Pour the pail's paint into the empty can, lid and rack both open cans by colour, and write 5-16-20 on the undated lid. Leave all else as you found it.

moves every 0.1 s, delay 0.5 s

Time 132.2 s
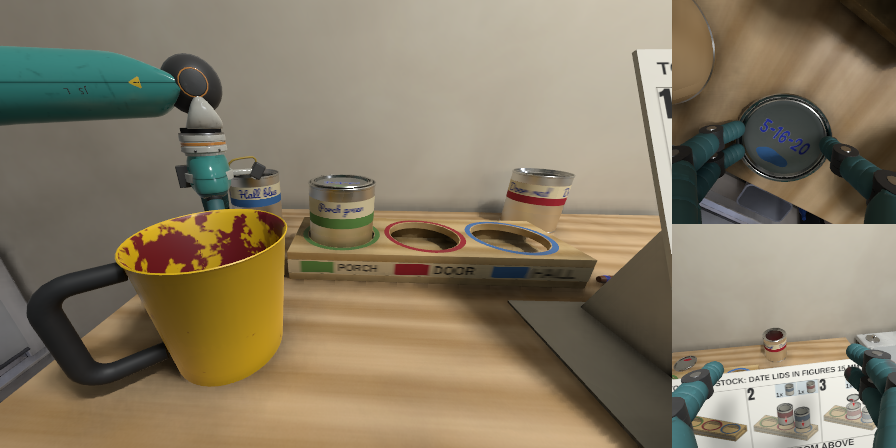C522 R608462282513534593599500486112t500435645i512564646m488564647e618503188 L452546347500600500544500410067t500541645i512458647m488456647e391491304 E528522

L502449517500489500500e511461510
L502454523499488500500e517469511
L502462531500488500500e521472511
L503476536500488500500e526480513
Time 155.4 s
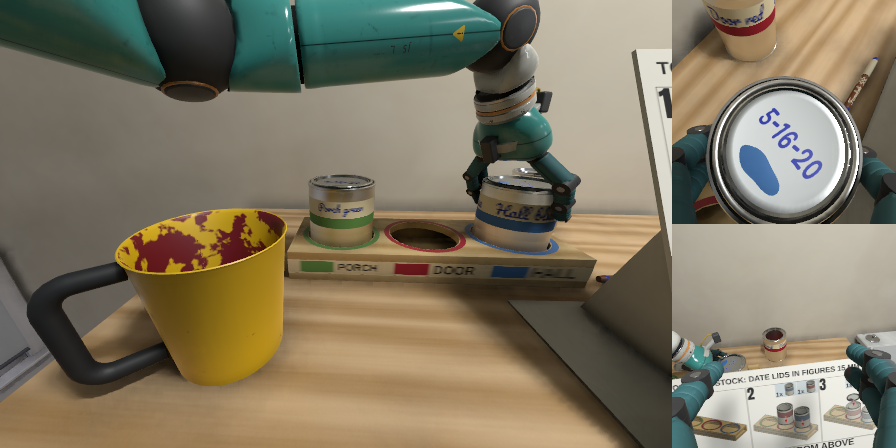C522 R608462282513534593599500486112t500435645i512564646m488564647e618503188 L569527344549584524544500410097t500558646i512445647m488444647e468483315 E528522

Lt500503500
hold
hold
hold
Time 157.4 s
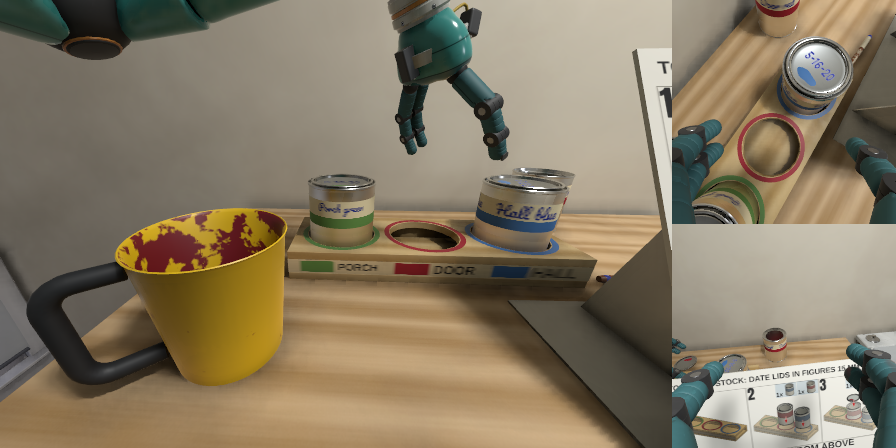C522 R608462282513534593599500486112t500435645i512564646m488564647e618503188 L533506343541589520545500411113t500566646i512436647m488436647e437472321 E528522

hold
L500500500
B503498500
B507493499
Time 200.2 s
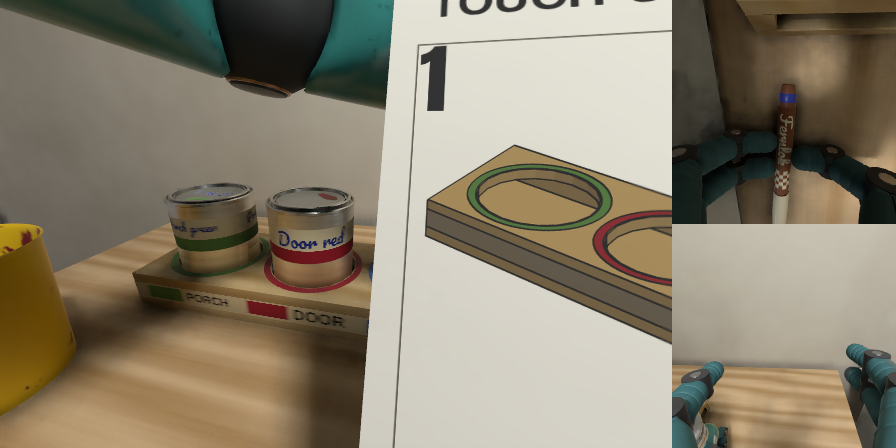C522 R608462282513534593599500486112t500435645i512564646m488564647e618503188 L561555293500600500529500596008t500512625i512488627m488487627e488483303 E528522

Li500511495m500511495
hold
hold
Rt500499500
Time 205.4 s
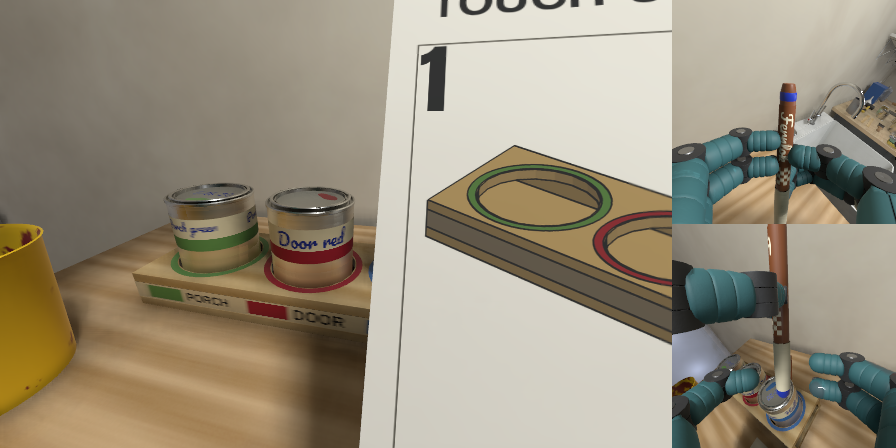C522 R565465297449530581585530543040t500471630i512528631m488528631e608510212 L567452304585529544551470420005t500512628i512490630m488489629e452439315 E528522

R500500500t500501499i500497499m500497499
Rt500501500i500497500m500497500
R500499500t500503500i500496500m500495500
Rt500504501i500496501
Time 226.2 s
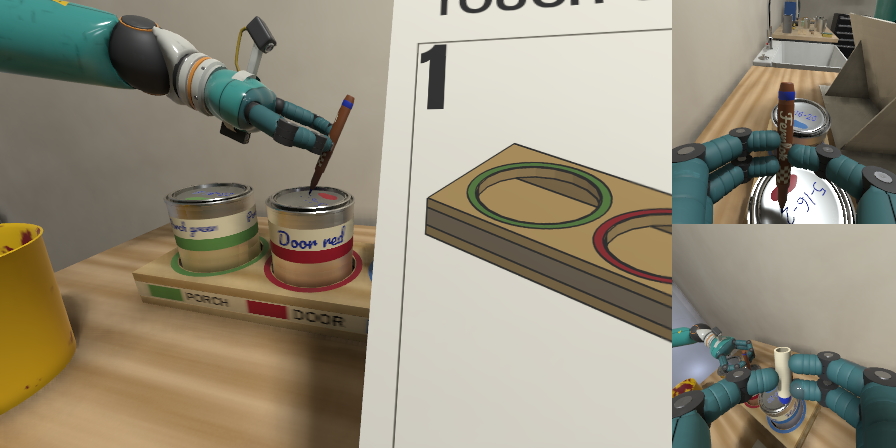C522 R565463297449530581585530543008t500487629i512512631m488512630e609508213 L499506328590541487486500401005t500511628i512489630m488489630e382474299 E528522

hold
L492500498
L485500497
L489502498
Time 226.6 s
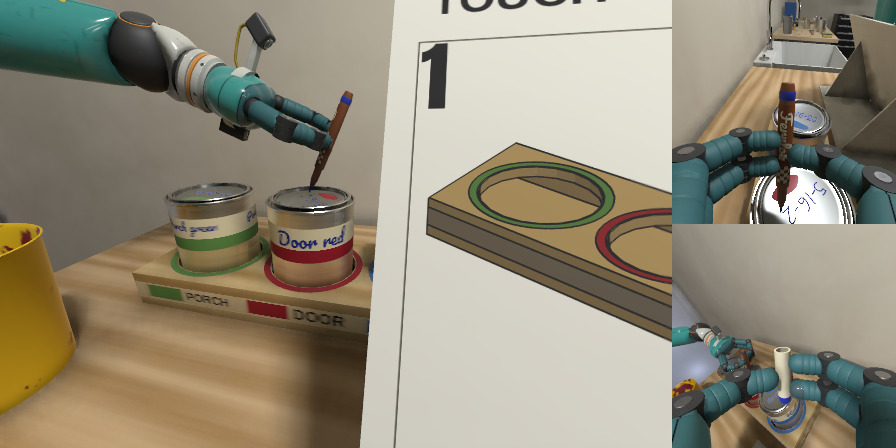C522 R565463297449530581585530543008t500487629i512512631m488512630e609508213 L499505328590541487486500401005t500511628i512489630m488489630e382473299 E528522

L497504499
L501503500
L503502499
L504501499
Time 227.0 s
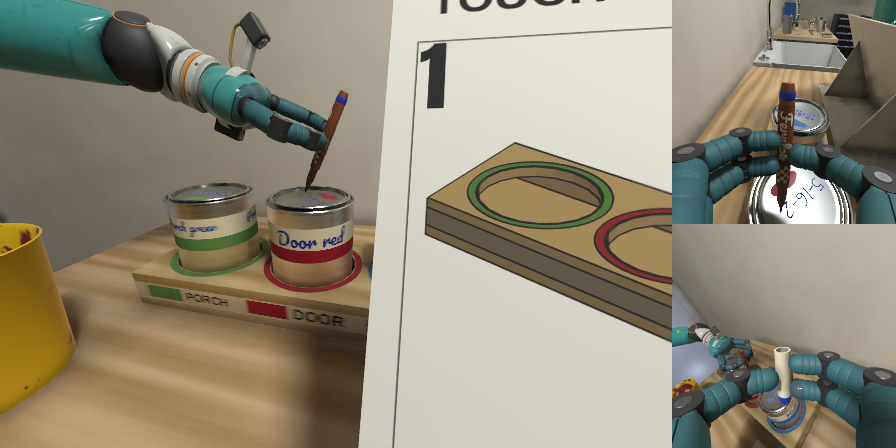C522 R565463297449530581585530543008t500487629i512512631m488512630e609508213 L497505328590541487486500401005t500511628i512489630m488489630e381473298 E528522

L505501500
L506501502
L506500503
L504500504
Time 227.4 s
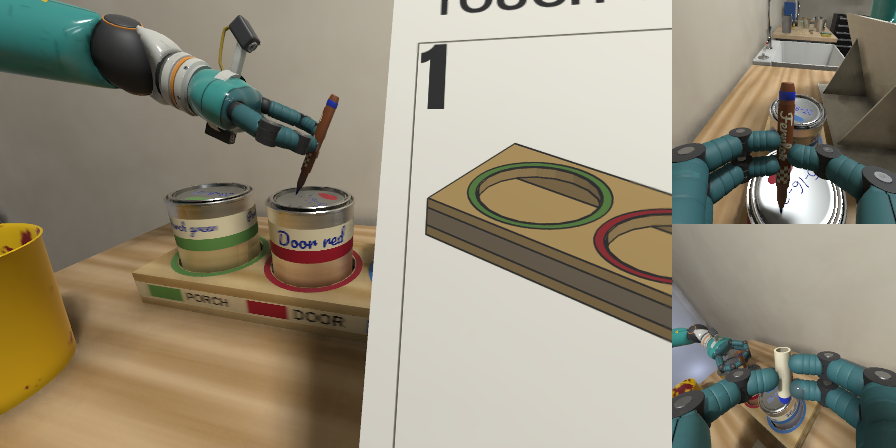C522 R565463297449530581585530543008t500487629i512512631m488512630e609508213 L495506327590541487486500401005t500511628i512489630m488489630e379472296 E528522

L503501504
L502501504
L500500504
L498500503
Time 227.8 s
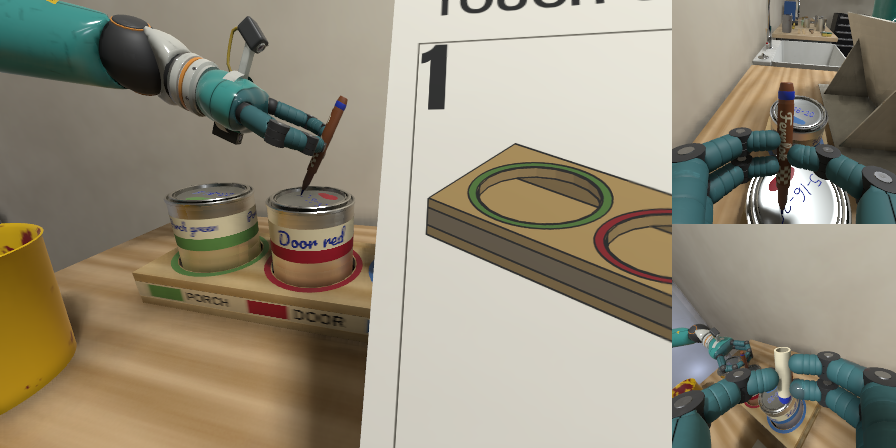C522 R565463297449530581585530543008t500487629i512512631m488512630e609508213 L498507328590541487485500401005t500511628i512489630m488489630e381473298 E528522

L497501502
L496501501
L495501500
L495501498
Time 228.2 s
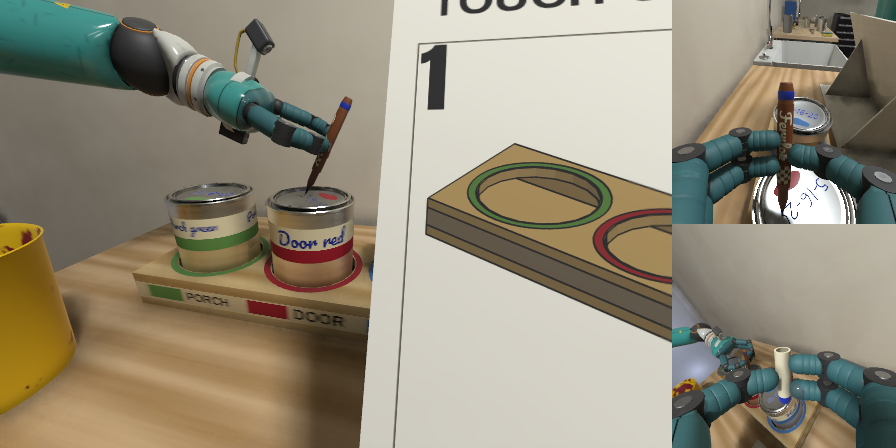C522 R565463297449530581585530543008t500487629i512512631m488512630e609508213 L499507329590541487485500401005t500511628i512489630m488489630e382474299 E528522

L495501496
L495502496
L496502496
L498502496
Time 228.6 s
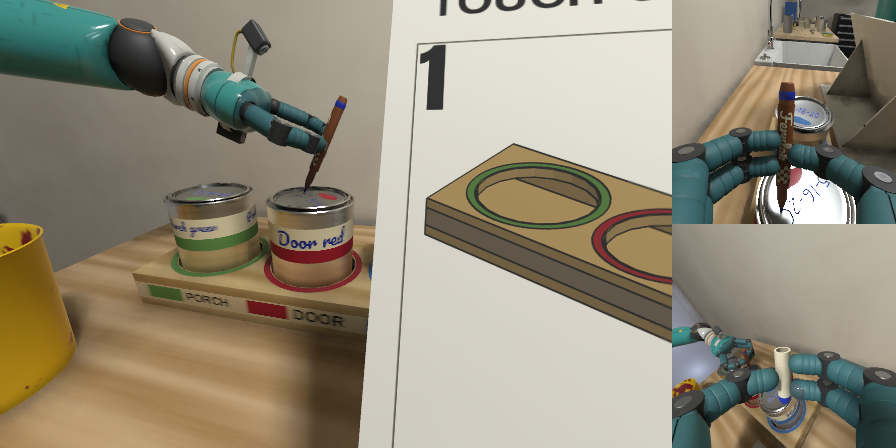C522 R565463297449530581585530543008t500487629i512512631m488512630e609508213 L497506330590541487486500401005t500511628i512489630m488489630e381474298 E528522

L499503496t500486488i500511494m500511495
L500502497
L501501497
L501499498
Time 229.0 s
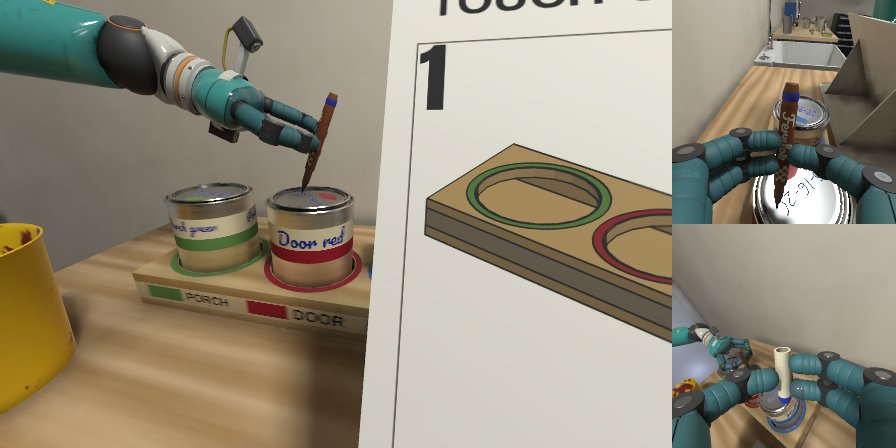C522 R565463297449530581585530543008t500487629i512512631m488512630e609508213 L495506328591541487486501401005t500511628i512490629m488488631e379473297 E528522

L501496498
L504492496
L507489494
L510488491
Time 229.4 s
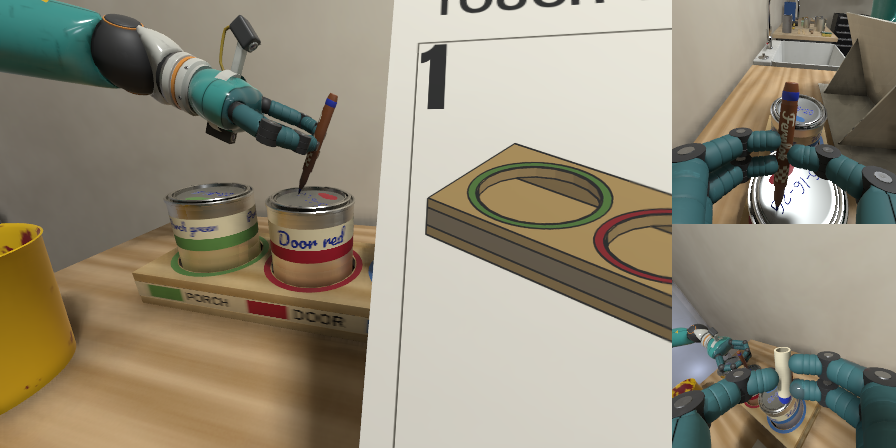C522 R565463297449530581585530543008t500487629i512512631m488512630e609508213 L496506327590541487485501401005t500511628i512489629m488489630e379472297 E528522

L512488490
L508493493
L502498498
hold
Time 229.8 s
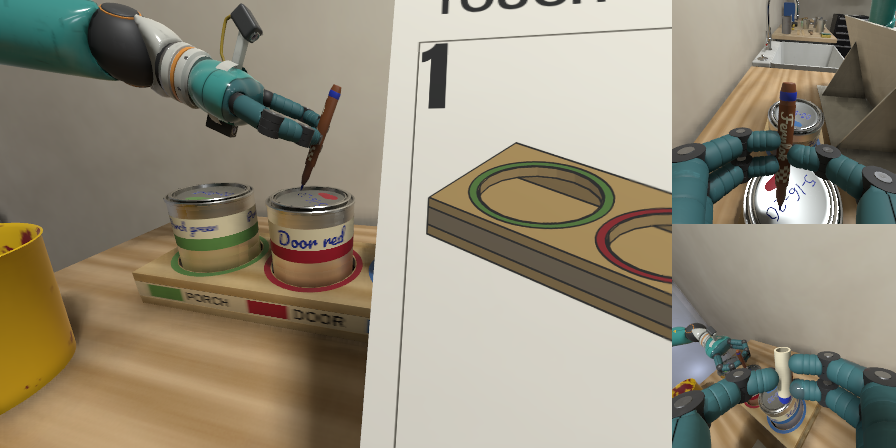C522 R565462297449530581585530543008t500487629i512512631m488512630e609508213 L497504326590541487486500401005t500511628i512489629m488489630e379471297 E528522

hold
L511489497498496500500
L522479495497492501500
L528473494497490502500
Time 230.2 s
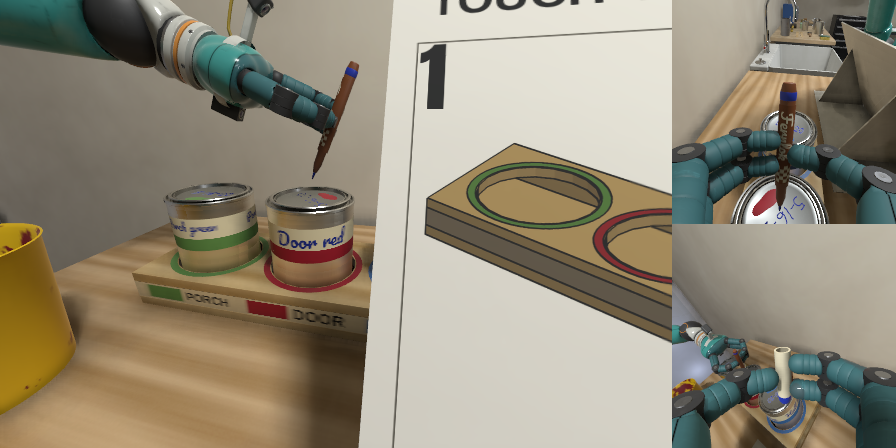C522 R565463297449530581585530543008t500487629i512512631m488512630e609508213 L500500323590541487486500401005t500511628i512489629m488489630e381469298 E528522

L529471494496489501500
L529470494496488500500
L528472494496489500500
L527472494496490500500
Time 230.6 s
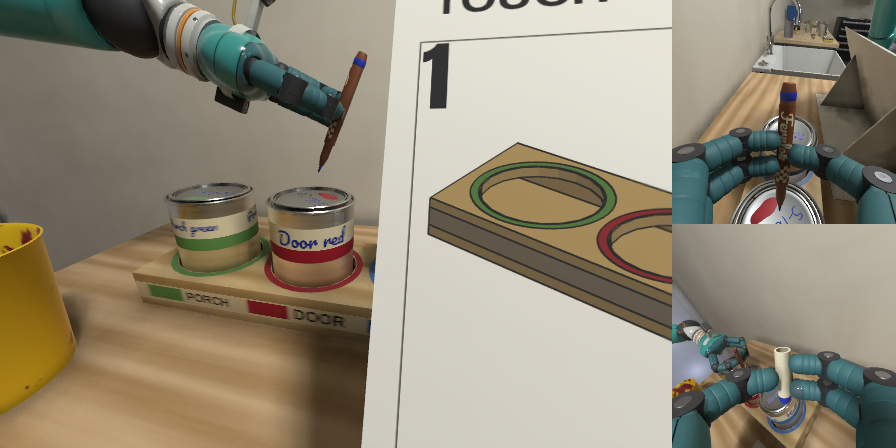C522 R565462297449530581585530543008t500487629i512512631m488512630e609508213 L504497322591540490490498401005t500511628i512489629m488489630e381468298 E528522

L528471494496489499500
L533466493495487498500e533495519
L537462493495485497500
L539459493495484495500
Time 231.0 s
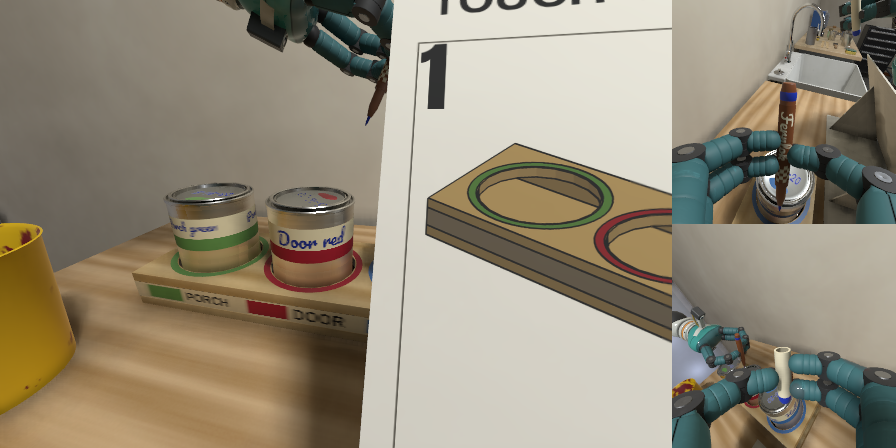C522 R565463297449530581585530543008t500487629i512512631m488512630e609508213 L518482320591541504508493401005t500511628i512489629m488489630e391456305 E528522

L540457492495485494500
L541459492495485494500
L540461491495486493500
L538466491496488493500
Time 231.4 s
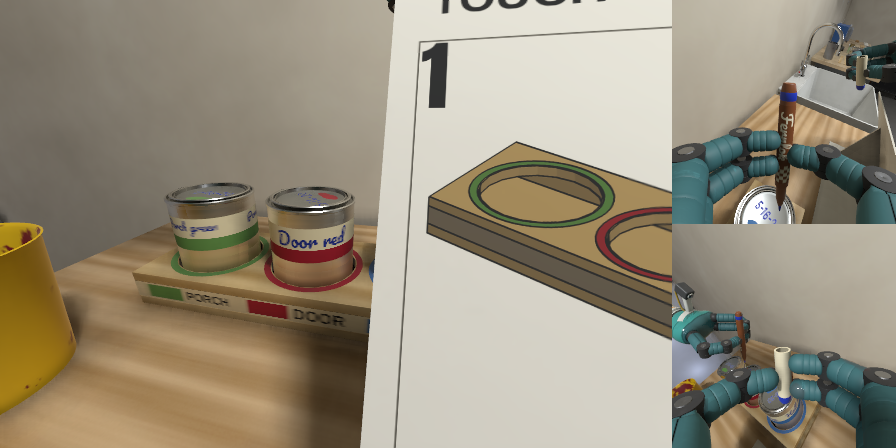C522 R565462297449530581585530543008t500487629i512512631m488512630e609508213 L533468317590540518526486404005t500511628i512489629m488489630e406452313 E528522

L535473492497490495500
L531483492498494496500e541487493
L527491491499497497500
L521497493
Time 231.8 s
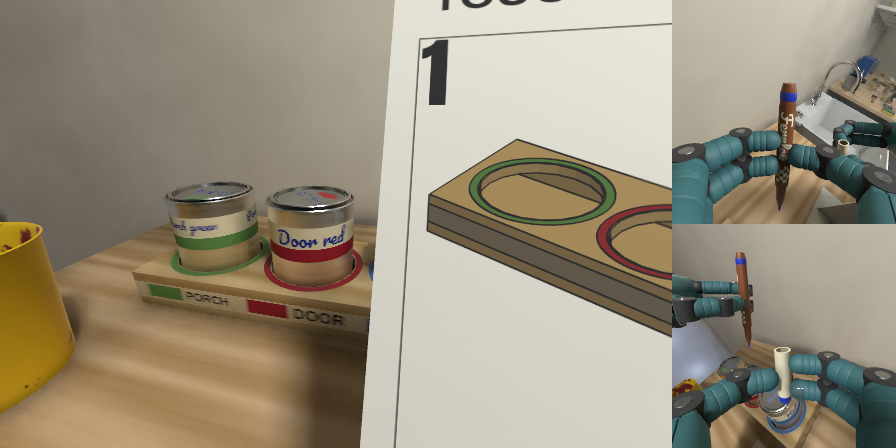C522 R565462297449530581585530543008t500487629i512512631m488512631e609508213 L548451314588535533542477412005t500511628i512489629m488489630e425448318 E528522

L515501496
L507501498
L502500499
hold
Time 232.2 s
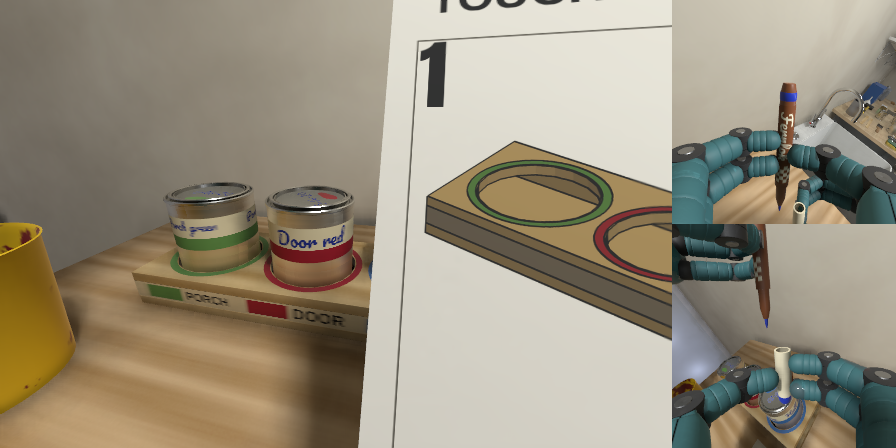C522 R565462297449530581585529543008t500487629i512512631m488512631e609508213 L565441310585530543551470419005t500511628i512489630m488489630e449442316 E528522

hold
L498504498
L495507496
L495510495
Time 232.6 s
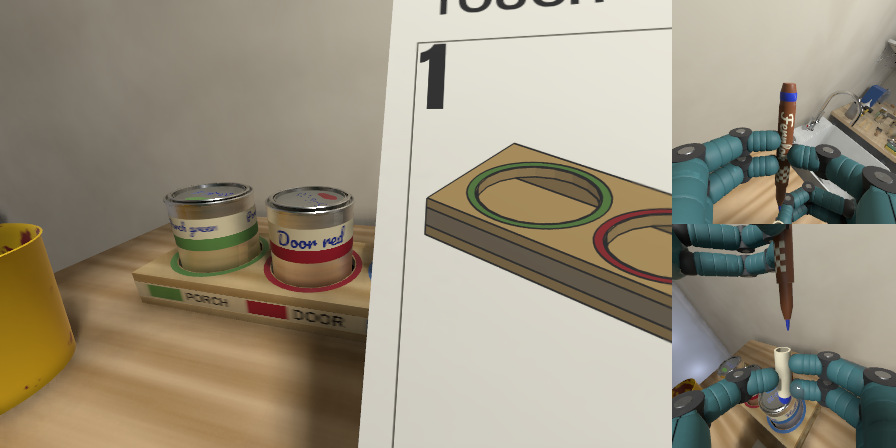C522 R565463297449530581585530543008t500487629i512512631m488512631e609508213 L569441309585530543551470419005t500511628i512489630m488489630e454442315 E528522

L496512494
L497514493i500511495m500510495
L498515493
L498514494
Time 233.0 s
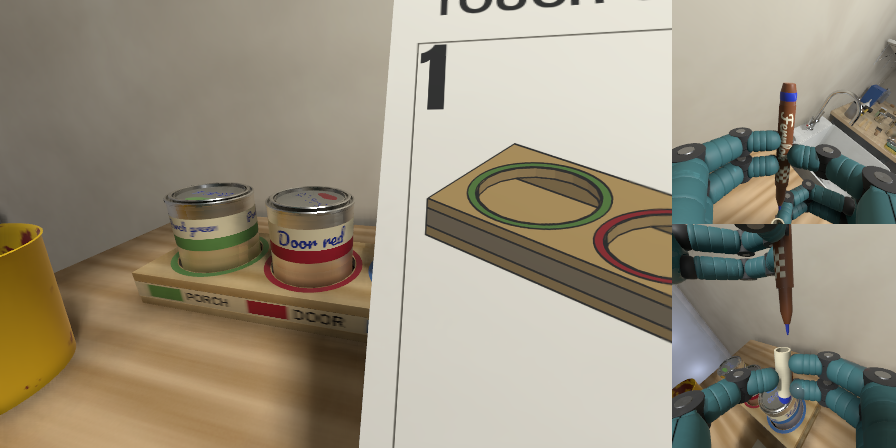C522 R565463297449530581585530543008t500487629i512512631m488512631e609508213 L568442308585530543551470419005t500511628i512489630m488489630e454442315 E528522

L498512494
L499510495
L499509496
L499508497
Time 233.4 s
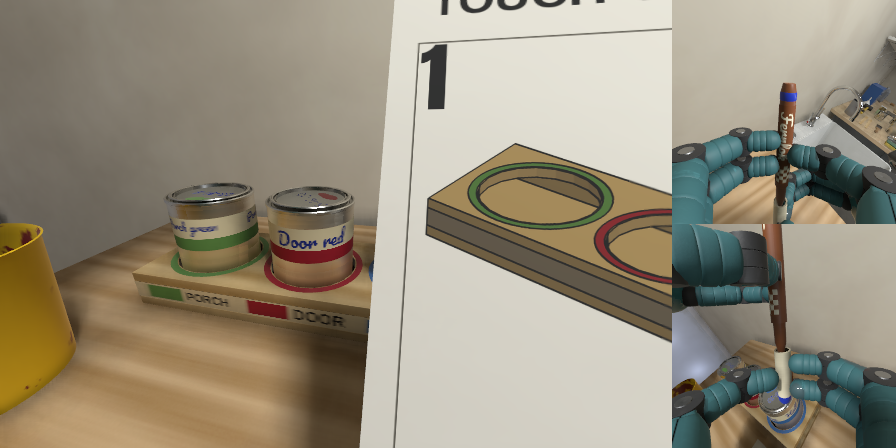C522 R565463297449530581585530543008t500487629i512512631m488512631e609508213 L566448305585530543551470419005t500511628i512489630m488489630e453445317 E528522

L499508497
hold
R501496501501500501500
Rt500514488i500489494m500488493 L500503498
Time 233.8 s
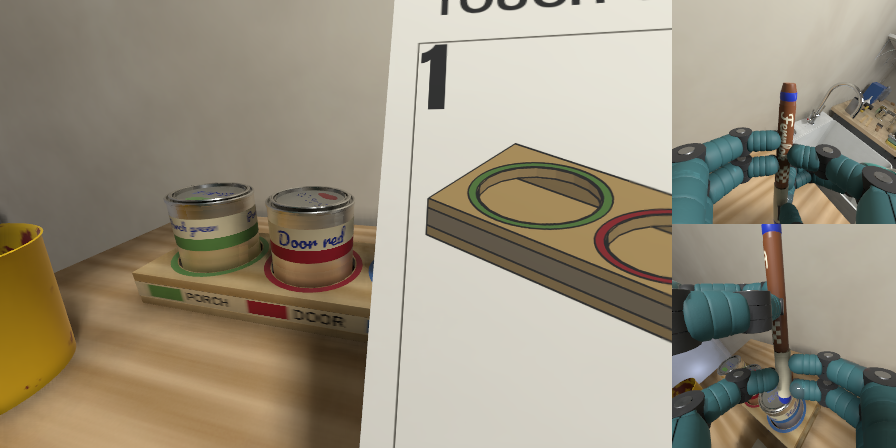C522 R565463297449531580585530543008t500487629i512512631m488512631e609508213 L566452303585529543551470419005t500511628i512489630m488489630e454447317 E528522

L500501499
L500498500500500501500
L500496501
L501495502
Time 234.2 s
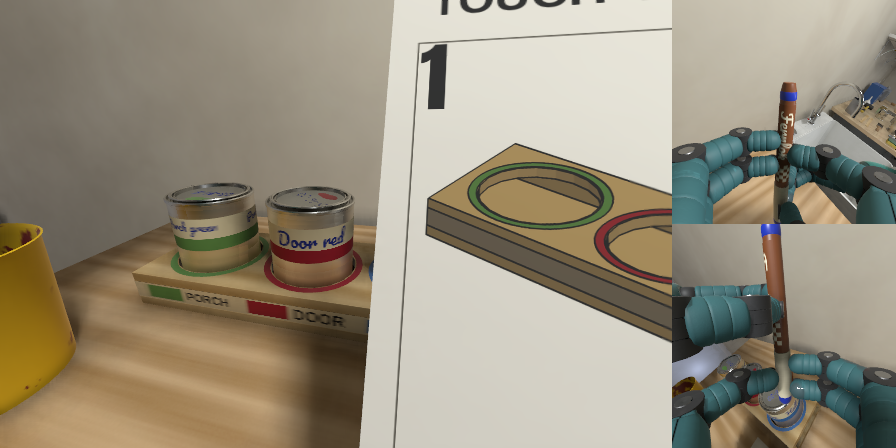C522 R564464297449531580585530543008t500487629i512512631m488512631e608509213 L566453303585529543551470419005t500511628i512489630m488489630e454448317 E528522

L501495502
L500496502
hold
hold
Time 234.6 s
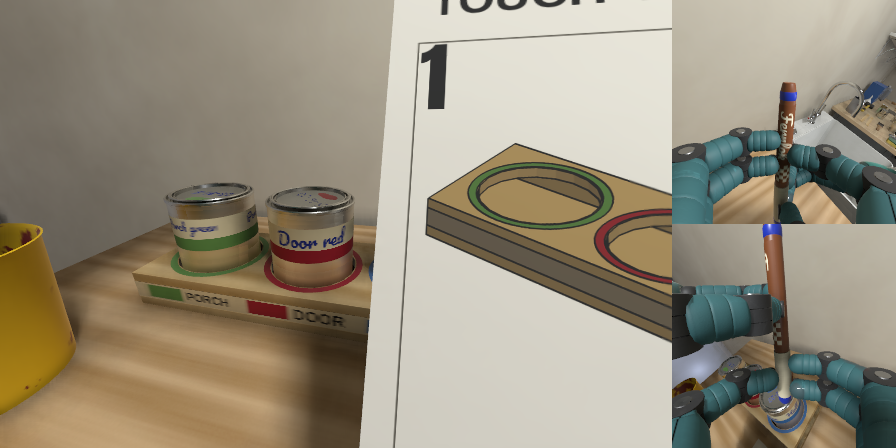C522 R564463297449530580585530543008t500487629i512512631m488512631e608509213 L566452303585530543551470419005t500511628i512489630m488489630e454447317 E528522

hold
L499501500
Rt500511492i500491495m500491495 L499502499
Rt500504498i500497499m500497499 L499502499
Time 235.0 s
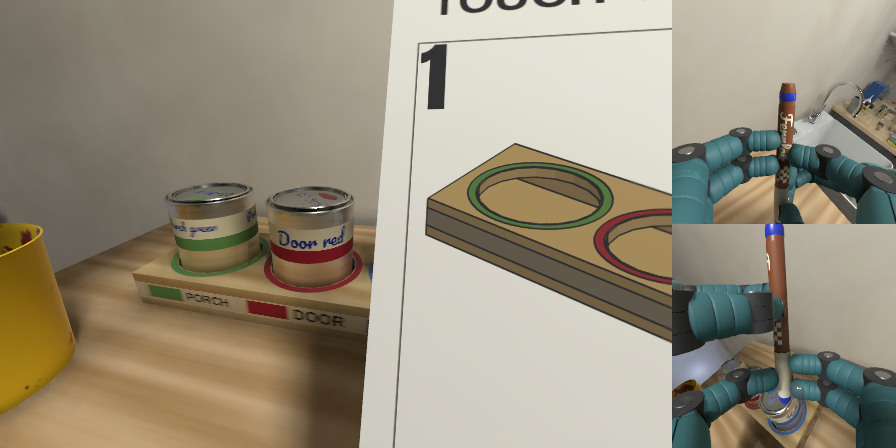C522 R565462297449529581585530543008t500487629i512512631m488512631e608508213 L566451304585530543551470419005t500511628i512489630m488489630e454447317 E528522

Rt500499500i500501500m500501500
Rt500498500i500502500m500502500
Rt500496500i500504500m500504500
Rt500496500i500505500m500505500
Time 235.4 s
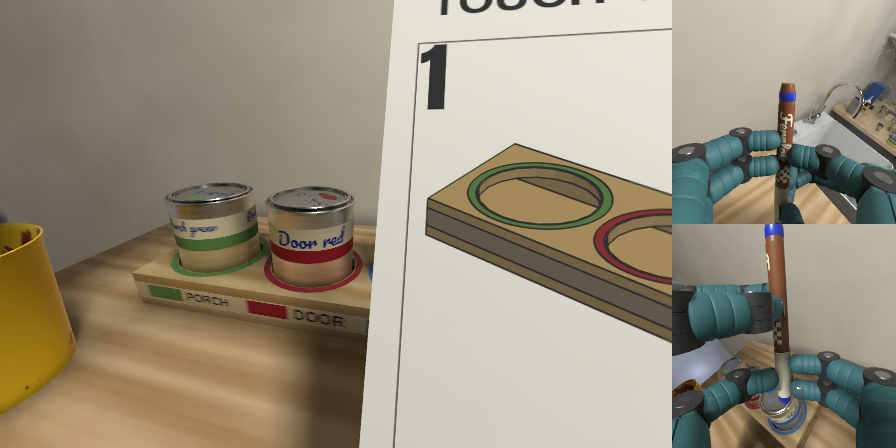C522 R565462297449530581585530543008t500487629i512512631m488512631e608508213 L566451304585530543551470419005t500511628i512489630m488489630e454447317 E528522

Rt500496500
Ri500503500
hold
R500500500
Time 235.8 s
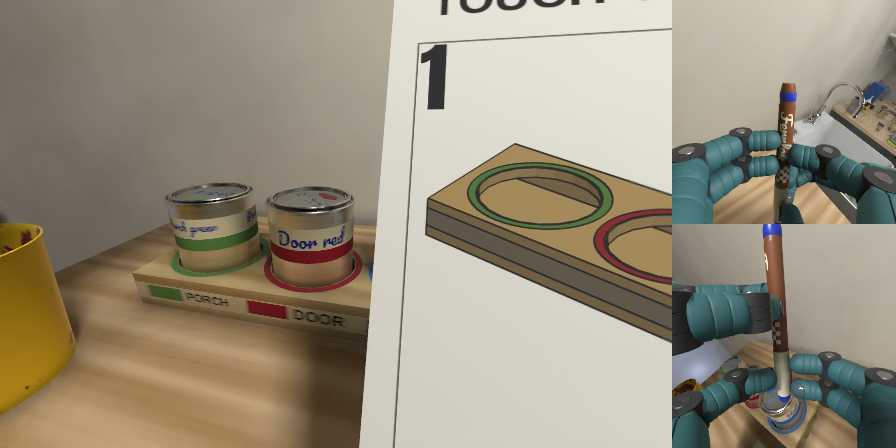C522 R565463297449530581585530543012t500485629i512513631m488514631e608509213 L566452303585530543551470419005t500511628i512489630m488489630e454447317 E528522

Rt500497501i500503500m500504500
Rt500490501i500510500m500510500
hold
hold
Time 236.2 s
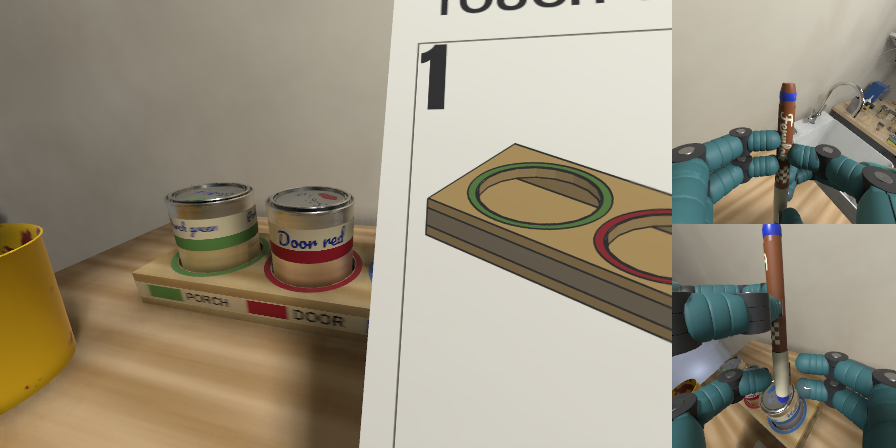C522 R565463297449530581585530543020t500481629i512517631m488517631e608509213 L566452303585530543551470419005t500511628i512489630m488489630e454447317 E528522

hold
Lm500511494
hold
hold
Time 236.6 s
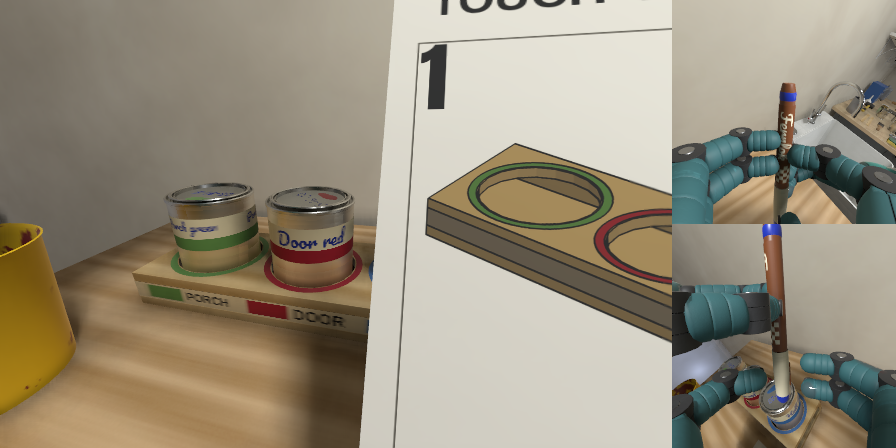C522 R565463297449530581585530543035t500473630i512525631m488525631e608509213 L566452303585530543551470419005t500511628i512489630m488489630e454447317 E528522

hold
hold
R505497492
R511494484
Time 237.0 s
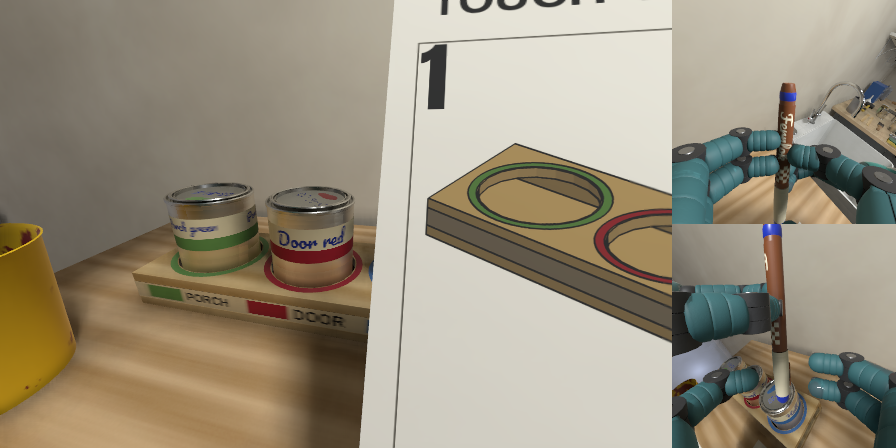C522 R565463297449530581585530543040t500471630i512528631m488527631e608509213 L566452303585530543551470419005t500511628i512489630m488489630e454447317 E528522

R517493480500502499500
R522493479500504497500t500497500i500503500m500503500
R529495481500508495500t500494503i500507503m500507503 L501502500498499500500
R534498485501511493500i500506503 L501506501495498501500
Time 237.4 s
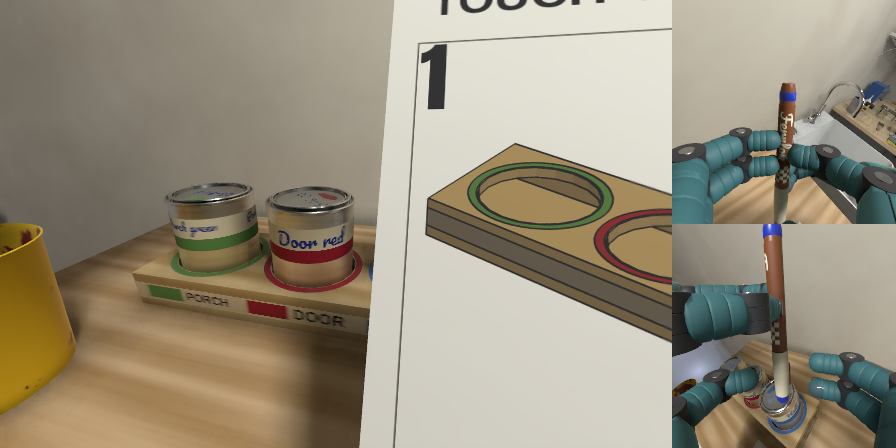C522 R565462297449530580585530543040t500471630i512528631m488528631e608509213 L566452303585530543551470419005t500511628i512489630m488489630e454447317 E528522

R539500489501515491500 L502512502490496504500e506498498
R541501492501518489500 L504519502484493506500
R542502493501519488500e506495479 L505526503477490508500
R541503494501518489500 L506533504472488509500
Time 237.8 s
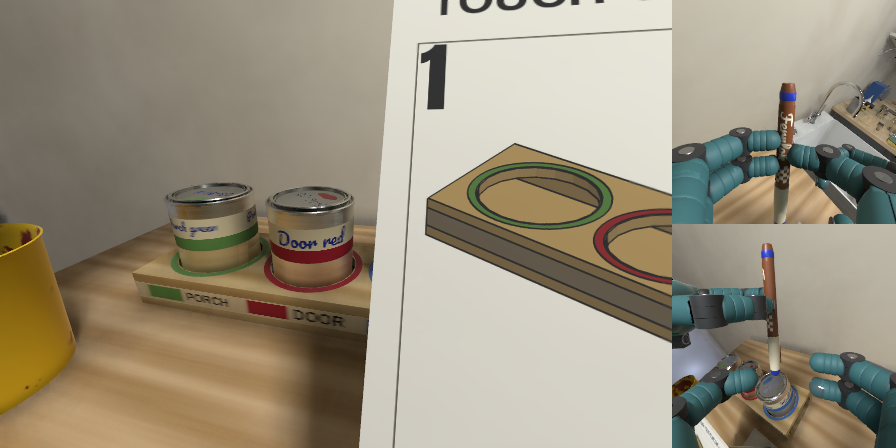C522 R575459287456531584589526537045t500468631i512530632m488530632e613506204 L566452303585530543552469420005t500511628i512489630m488489630e454447317 E528522

R535502495501516491500 L505536503471485509500
R527501496501513493500 L503538501472483510500
R515501498501507496500 L500540498473480510500
L499541497474478509500
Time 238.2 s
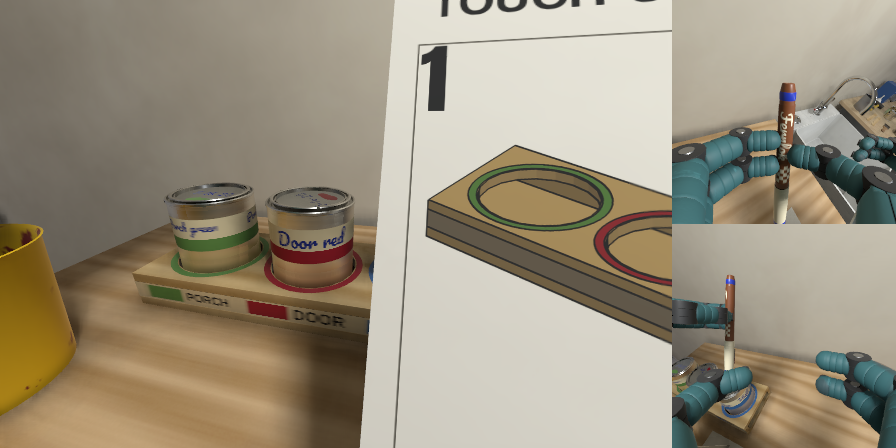C522 R594460283484535592599511513052t500465633i512534634m488534634e617504193 L567461305577547542562457435005t500511628i512489630m488489630e459448316 E528522

L498542496476477509500
L497544495477476510500
L496545493479475510500
L495547492481474510500
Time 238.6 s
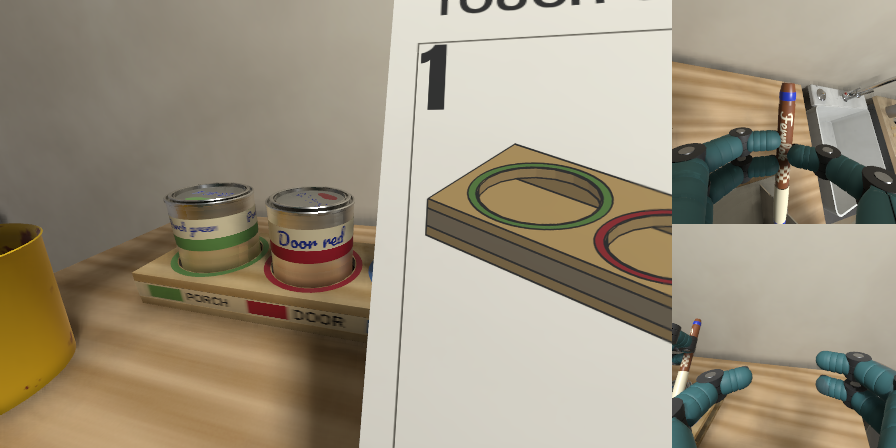C522 R606461281504534594600501495052t500465633i512534634m488534634e617503188 L568476305561571535579447470005t500511628i512489630m488489630e466452315 E528522

L495549491483472510500
L495550490485471509500
L496550490487471509500
L496548492489473508500
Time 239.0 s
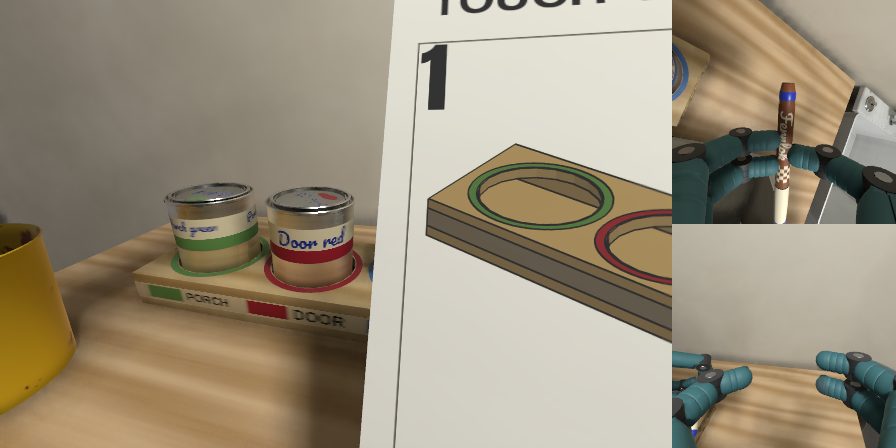C522 R606461281505534594600500495052t500465633i512534634m488534634e617503188 L566498302536591521588459526005t500511628i512489630m488489630e476462312 E528522

L497546493492475507500
L497544494494477506500
L498541495495479505500
L499537496496482504500
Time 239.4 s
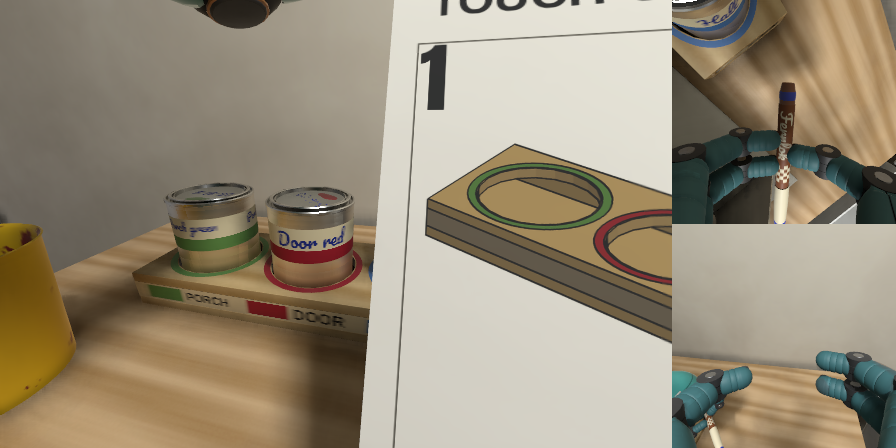C522 R606461281505534594600500495052t500465633i512534634m488534634e617503188 L563520298515598510571482568005t500511628i512489630m488489630e483473308 E528522

L499532497498487503500
L499527498499491502500
L499519499499495501500
L500512500
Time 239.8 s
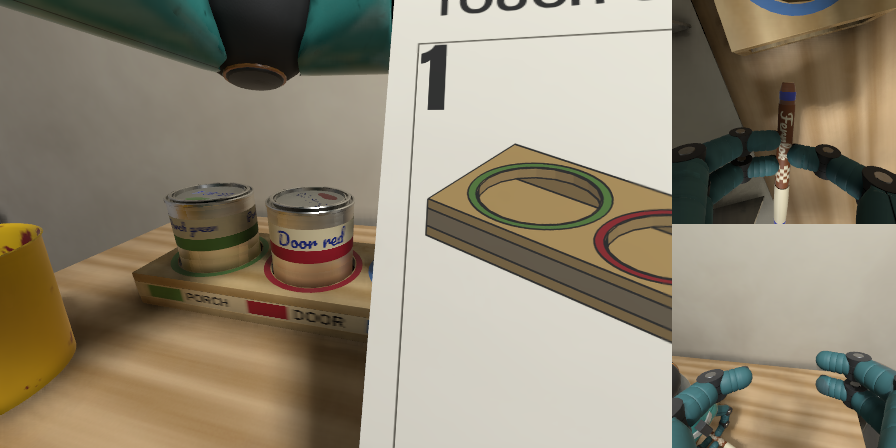C522 R606461281505534594600500495052t500465633i512534634m488534634e617503188 L562540295503600503543496590005t500511628i512489630m488489630e486484304 E528522

L501505500
L500502500
hold
hold
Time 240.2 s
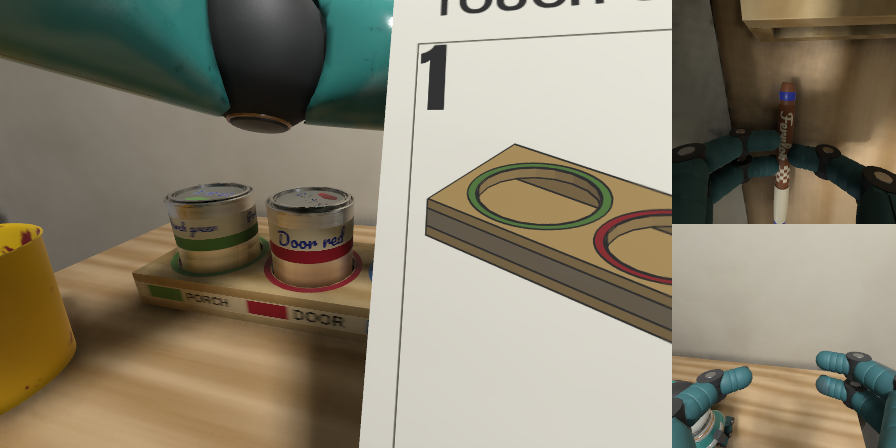C522 R606461281505534594600500495052t500465633i512534634m488534634e617503188 L561552294499600500528500596005t500511628i512489630m488489630e487490302 E528522

hold
Lt500489492i500508496m500508496
Lt500496497i500503499m500503499
Lt500501500i500499500m500499500
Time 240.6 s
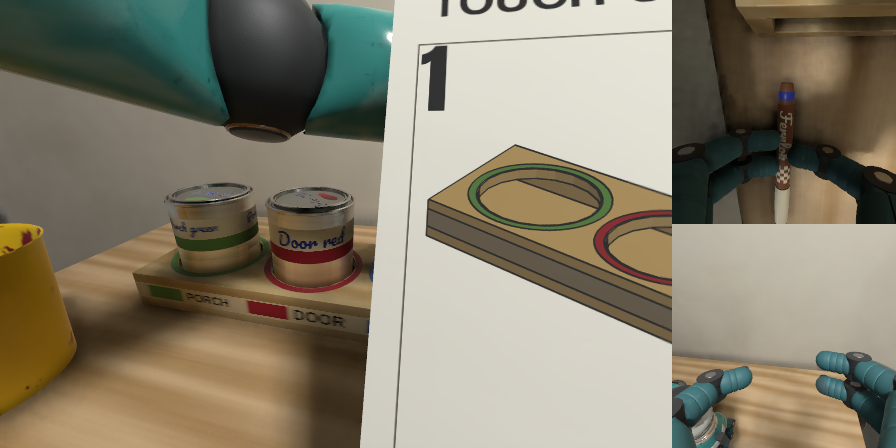C522 R606461281505534594600500495052t500465633i512534634m488534634e617503188 L561553294500600500529500596005t500511628i512489630m488489630e487491301 E528522

L500501500t500502500i500498500m500498500
Lt500503500i500497500m500497500
Lt500504500i500496500m500496500
Lt500509501i500491500m500491500
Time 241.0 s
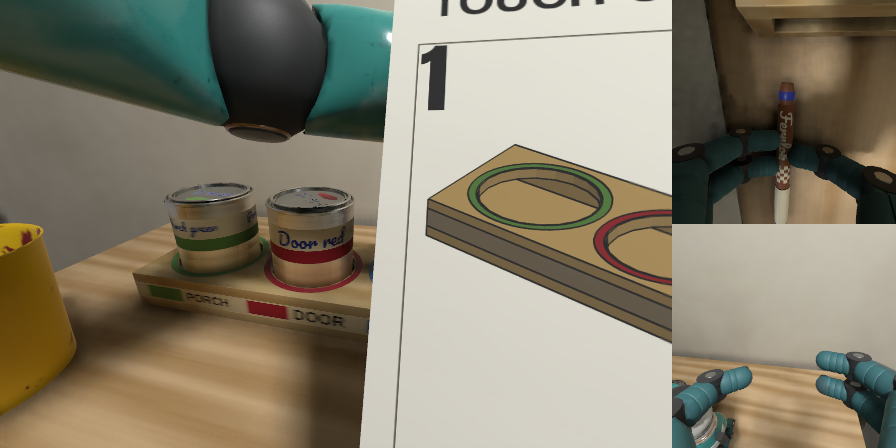C522 R606461281505534594600500495052t500465633i512534634m488534634e617503188 L561553294500600500529500596005t500512628i512489630m488489630e487491302 E528522

Lt500507501i500494500m500494500
L500499500t500504501m500496501
hold
Lt500502501i500497501m500497501
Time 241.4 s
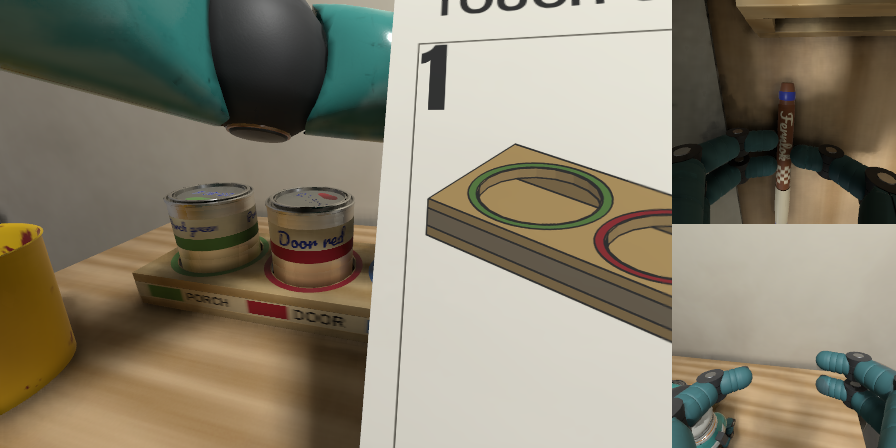C522 R606461281505534594600500495052t500465633i512534634m488534634e617503188 L561553294500600500529500596012t500515628i512486630m488486630e487491301 E528522

hold
Lm500498500
Lt500501500i500499500
L500499500
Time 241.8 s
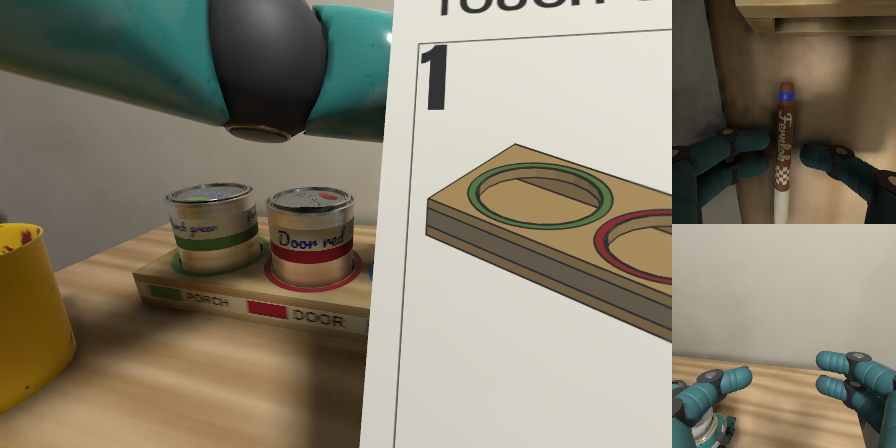C522 R606460281505534594600500495052t500465633i512534634m488534634e617503188 L561553294500600500529500596024t500521629i512480630m488480630e487491301 E528522

L500492500
L500484500
L500475501501503499500
L500468502502507498500
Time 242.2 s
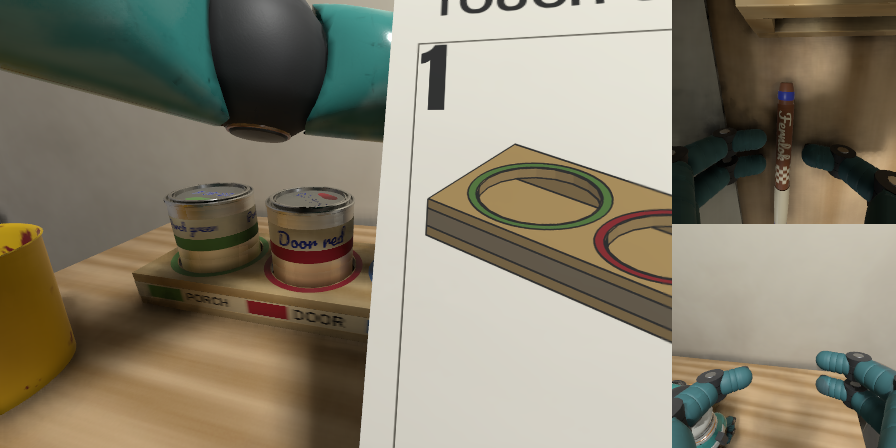C522 R606461281505534594600500495052t500465633i512534634m488534634e617503188 L561553294500600500529500596028t500523630i512478631m488478631e487491301 E528522

L501462503502511496500
L501458505503515495500
L500457507506519494500
L500457508507522493500t500504500i500496500m500496500
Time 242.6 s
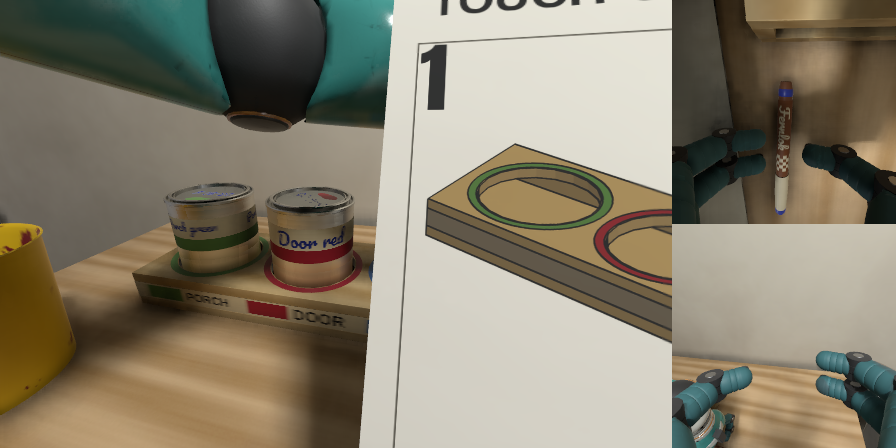C522 R606461281505534594600500495052t500465633i512534634m488534634e617503188 L561546294500600501530499595029t500523630i512478631m488478631e487487303 E528522

L499458509508523493500t500511502i500488503m500488503
L498460510510524492500t500514507i500486507m500486507
L496461512511524492500
L495462513512524493500i500494504m500494504
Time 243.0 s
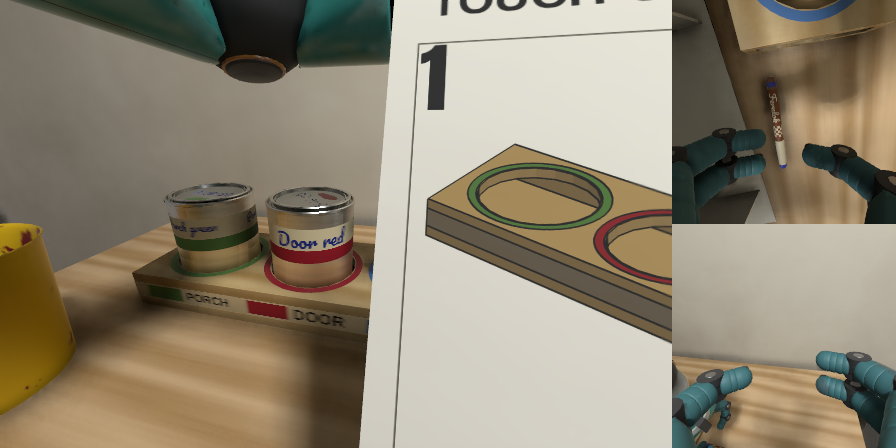C522 R606461281505534594600500495052t500465633i512534634m488534634e617503188 L562528296509599506550491586029t500523630i512478631m488478631e484477307 E528522

L494465513513524493500t500510510i500494508m500494508
L491467512513523493500t500511509i500489509m500489509
L489468512514522493500
L488470512515521494500
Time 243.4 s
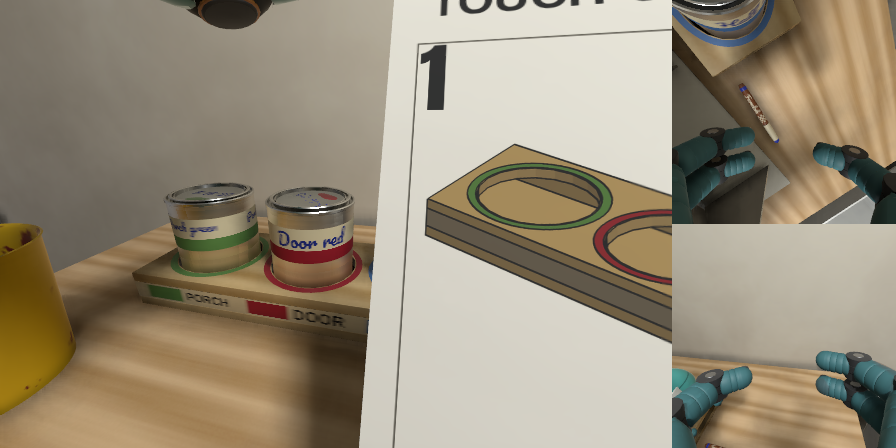C522 R606461281505534594600500495052t500465633i512534634m488534634e617503188 L562512300522597513573475563052t500535634i512466636m488466636e479470311 E528522

L489476511513517495500
L492481509510513496500
L495490505506508497500
hold
